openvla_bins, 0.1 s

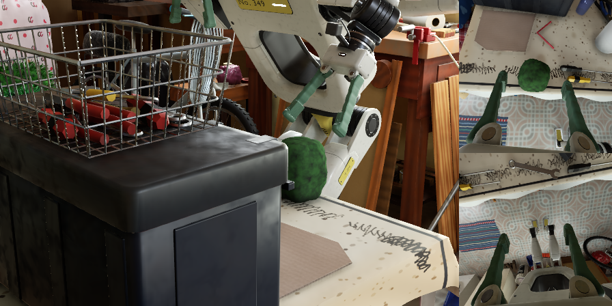R -94 -332 1755, 1 95 30, -67 -22 71, 124. L 164 -61 1353, -50 85 -13, -60 -24 77, 124. Camera 496, -1 -95 -30

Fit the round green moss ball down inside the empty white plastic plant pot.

128 128 128 128 128 128 255 125 133 126 129 128 127 255
